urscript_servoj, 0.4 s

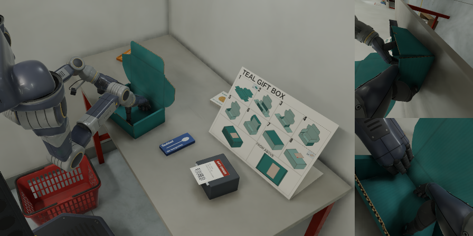R joints -60 24 37 75 -13 -57 -3, 495 74 816, 2 0 -100, 89 45 2, 90, tips 14 -8 124, 21 98 125, 3 96 125, -13 100 122, -28 100 105. L joints 43 6 -25 88 50 -69 -128, 509 221 829, 69 8 -72, -7 100 4, 4, tips 17 -47 121, 21 -67 124, 4 -67 124, -13 -67 121, -28 -68 109. Torso joints 634. Base. Camera -60 -914 1774, 47 59 -66, 78 -62 0
servoj([-1.0468, 0.4216, 0.6404, 1.3156, -0.2233, -0.9900, -0.0535]) # right
rq_move(16) # right
set_thumb([0.014, -0.008, 0.124]) # right
set_index([0.021, 0.098, 0.125]) # right
set_middle([0.003, 0.096, 0.125]) # right
set_ring([-0.013, 0.100, 0.122]) # right
set_little([-0.028, 0.100, 0.105]) # right
servoj([0.7433, 0.1110, -0.4305, 1.5315, 0.8809, -1.1976, -2.2317]) # left
rq_move(243) # left
set_thumb([0.017, -0.047, 0.121]) # left
set_index([0.021, -0.067, 0.124]) # left
set_middle([0.004, -0.067, 0.124]) # left
set_ring([-0.013, -0.067, 0.121]) # left
set_little([-0.028, -0.068, 0.109]) # left
set_torso([0.634])
set_base([0.000, 0.000, 0.0000])

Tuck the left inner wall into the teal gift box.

servoj([-1.0451, 0.4080, 0.6433, 1.2904, -0.2134, -0.9636, -0.0582]) # right
rq_move(20) # right
set_thumb([0.015, -0.004, 0.125]) # right
set_middle([0.004, 0.099, 0.126]) # right
set_ring([-0.013, 0.099, 0.121]) # right
set_little([-0.028, 0.099, 0.105]) # right
servoj([0.7471, 0.1072, -0.4270, 1.5234, 0.9007, -1.1891, -2.2633]) # left
rq_move(213) # left
set_thumb([0.017, -0.037, 0.122]) # left
set_index([0.021, -0.074, 0.124]) # left
set_middle([0.004, -0.074, 0.124]) # left
set_ring([-0.013, -0.074, 0.121]) # left
set_little([-0.028, -0.076, 0.109]) # left
set_torso([0.633])
set_base([0.000, 0.000, -0.0002])
